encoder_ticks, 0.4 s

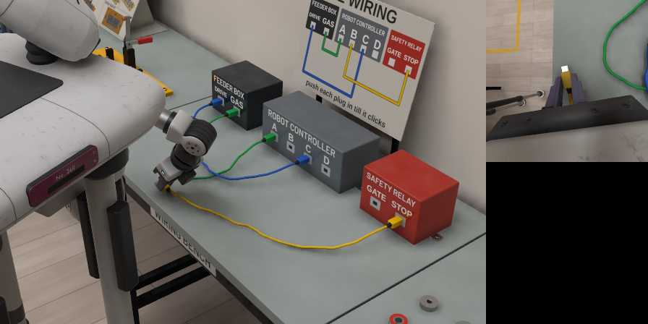R joints -61 107 104 138 103 100 -156, 581 98 33, 10 56 -82, 98 -19 -1, 17. Torso joints 593. Base. Camera -581 -849 1049, 72 44 -54, 53 -85 0
1355,3267,3233,3623,3219,3186,276,17,593,0,0,2048

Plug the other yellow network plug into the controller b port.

1332,3316,3141,3637,3215,3151,452,0,593,0,0,2048
